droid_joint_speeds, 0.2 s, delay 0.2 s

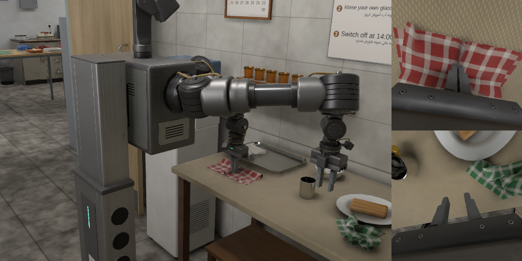R joints 106 61 -122 103 -71 3 131, 466 -466 121, 0 0 -100, -1 -100 0, 32. L joints 91 -9 -125 79 -55 7 0, 495 -15 13, 0 0 -100, 1 100 0, 2. Torso joints 706. Base. Camera -636 -1086 689, 61 73 -31, 77 -64 2

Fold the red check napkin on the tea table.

[0.00, 0.00, 0.00, 0.00, 0.00, 0.00, 0.00, 0.71, 0.00, -0.01, 0.00, 0.00, 0.00, 0.00, 0.01, 0.93, 0.000, 0.000, 0.000, 0.00]
